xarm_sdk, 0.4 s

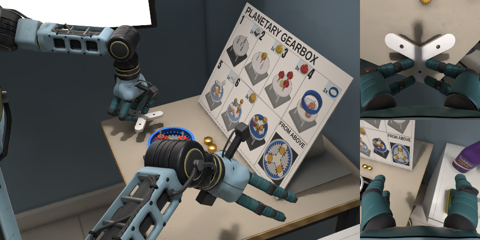R 474 -262 163, 72 15 -68, 21 -98 0, 112, tips 19 -74 127, 19 75 127, -19 74 127, -19 -74 127. L 431 216 27, 0 0 -100, -93 -38 0, 17, tips 19 16 109, 19 -17 109, -19 -16 109, -19 16 109. Base. Camera 116 -762 763, 33 73 -59, 89 -46 -7
right.set_servo_cartesian([473.6, -262.2, 162.6, 179.9, -47.0, 11.9])
right.set_gripper_position(850)
right.move_thumb(18.6, -74.0, 127.2)
right.move_index(18.6, 74.6, 127.3)
right.move_middle(-18.6, 74.0, 127.3)
right.move_ring(-18.6, -74.4, 127.2)
left.set_servo_cartesian([431.5, 215.7, 26.8, 179.9, 0.0, -67.7])
left.set_gripper_position(133)
left.move_thumb(18.6, 16.3, 108.5)
left.move_index(18.6, -17.3, 109.0)
left.move_middle(-18.6, -16.3, 108.5)
left.move_ring(-18.6, 15.7, 108.6)
base.move(0.0, 0.0, 0.0)

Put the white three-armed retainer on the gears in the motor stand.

right.set_servo_cartesian([473.5, -262.2, 162.5, 179.9, -47.0, 11.9])
right.move_thumb(18.6, -74.2, 127.1)
right.move_index(18.6, 73.9, 127.7)
right.move_middle(-18.6, 73.7, 127.7)
left.set_servo_cartesian([436.9, 187.4, 76.1, 178.3, -2.1, -68.0])
left.set_gripper_position(105)
left.move_thumb(18.6, 15.0, 107.6)
left.move_index(18.6, -15.3, 108.0)
left.move_middle(-18.6, -14.4, 107.7)
left.move_ring(-18.6, 13.6, 107.8)
base.move(-0.1, 0.2, 0.0)
